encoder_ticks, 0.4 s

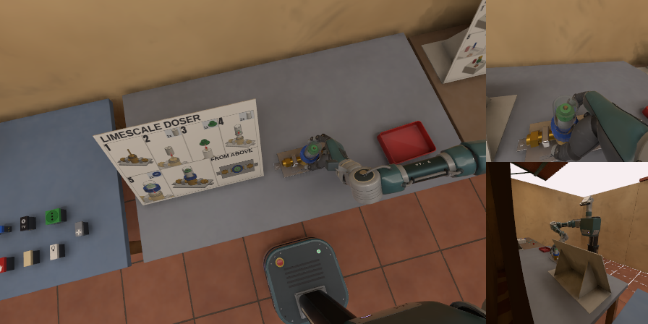R joints 84 40 -112 124 20 -72 146, 509 -18 71, 27 47 -84, 87 -49 0, 73, tips 15 3 124, 24 90 126, 6 91 125, -10 40 66, -22 40 59. Torso joints 712. Base. Camera 329 243 832, 27 -6 -96, -25 -97 -1
3005,2501,770,3462,2278,1228,3710,73,15,3,124,24,90,126,6,91,125,-10,40,66,-22,40,59,712,0,0,2048

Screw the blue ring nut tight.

3042,2571,736,3436,2278,1470,3546,74,15,2,124,24,90,126,6,92,125,-10,40,66,-22,40,59,711,0,0,2048
